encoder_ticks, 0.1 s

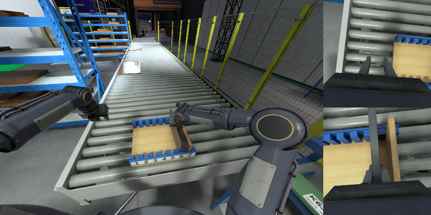R joints -4 32 21 96 -51 45 41, 557 -90 302, 42 7 -90, 16 -99 0, 18. L joints 23 5 24 94 -29 59 16, 489 321 431, 42 7 -91, 16 -99 0, 34. Torso joints 528. Base. Head 0 37. Camera 59 1 836, 80 0 -61, 0 -100 0
2005,2417,2289,3137,1471,2561,2512,18,2313,2099,2326,3115,1723,2716,2226,34,528,0,0,2048,2049,2471

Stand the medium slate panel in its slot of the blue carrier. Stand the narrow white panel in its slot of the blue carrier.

2007,2421,2286,3140,1468,2554,2514,34,2312,2101,2327,3113,1723,2718,2227,34,528,0,0,2048,2049,2471
